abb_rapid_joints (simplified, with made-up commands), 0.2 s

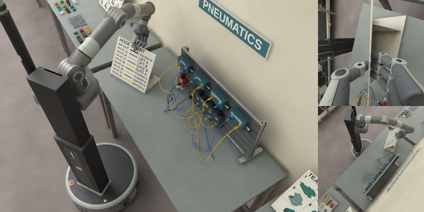R joints 17 61 22 60 -50 113 -23, 634 -53 248, -50 11 -86, 84 -18 -51, 0, tips 0 -14 173, 30 6 176, 0 6 177, -30 6 176. Torso joints 952. Base. Camera -719 -960 1515, 57 31 -76, 46 -89 -2
MoveAbsJ [17.4,60.9,21.7,59.9,-50.2,112.6,-22.6], v10, fine, tool0;
g_MoveTo 0.0;
Set_thumb [0.0,-14.2,173.0];
Set_index [30.3,5.6,176.5];
Set_middle [0.0,5.8,176.6];
Set_ring [-30.3,6.1,176.1];
Set_torso [952.3];
Set_base [0.0,0.0,0.0];

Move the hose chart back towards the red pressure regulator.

MoveAbsJ [18.0,59.7,23.1,59.5,-52.2,115.5,-23.6], v150, fine, tool0;
Set_thumb [0.0,11.7,158.3];
Set_index [30.3,-9.8,169.3];
Set_middle [0.0,-10.1,168.8];
Set_ring [-30.3,-8.1,169.4];
Set_base [0.1,0.0,0.0];
